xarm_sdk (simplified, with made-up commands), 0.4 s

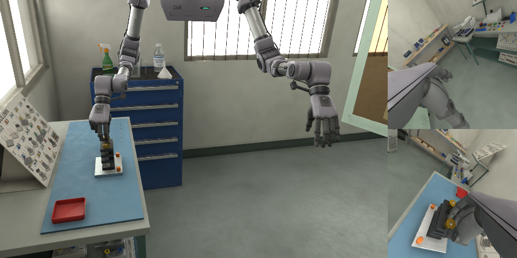R 375 -346 139, -1 2 -100, 100 1 -1, 19, tips 15 29 124, 22 64 125, 5 62 124, -12 42 57, -28 39 52. L 592 425 269, 0 0 -100, -100 0 0, 96, tips 15 12 123, 26 -105 124, 5 -106 125, -16 -106 122, -40 -102 103. Base. Camera 1528 0 703, -91 2 -41, 0 100 3
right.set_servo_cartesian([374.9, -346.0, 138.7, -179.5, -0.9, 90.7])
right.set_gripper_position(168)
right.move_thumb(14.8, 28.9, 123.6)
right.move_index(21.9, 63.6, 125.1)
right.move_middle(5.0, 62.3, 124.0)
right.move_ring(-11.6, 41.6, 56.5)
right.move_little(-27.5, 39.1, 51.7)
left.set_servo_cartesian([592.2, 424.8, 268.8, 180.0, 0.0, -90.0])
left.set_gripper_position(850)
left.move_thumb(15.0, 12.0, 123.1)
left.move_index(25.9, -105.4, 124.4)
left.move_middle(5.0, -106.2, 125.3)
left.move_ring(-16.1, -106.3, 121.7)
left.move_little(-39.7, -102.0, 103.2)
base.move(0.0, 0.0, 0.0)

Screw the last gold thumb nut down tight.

right.set_servo_cartesian([375.0, -346.1, 138.0, -180.0, 0.0, 41.5])
right.set_gripper_position(36)
right.move_thumb(17.3, 43.2, 119.7)
right.move_index(20.9, 55.1, 122.8)
right.move_middle(5.0, 57.3, 122.0)
right.move_ring(-11.6, 42.6, 55.5)
right.move_little(-27.5, 40.1, 50.7)
left.set_servo_cartesian([592.5, 424.7, 269.0, 180.0, 0.0, -90.0])
base.move(0.2, 0.0, 0.0)
